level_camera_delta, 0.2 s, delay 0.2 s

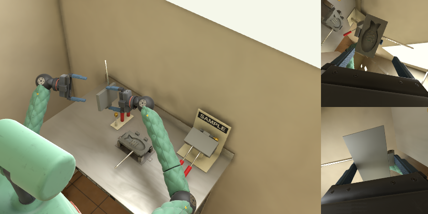R -164 1064 1060, -90 23 37, 11 95 -31, 107. L -297 1029 1074, 99 0 -16, 7 -92 39, 110. Camera 1348, 7 72 69, 100 -10 0

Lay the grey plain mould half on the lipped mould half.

R533541472522483455490 L499499500
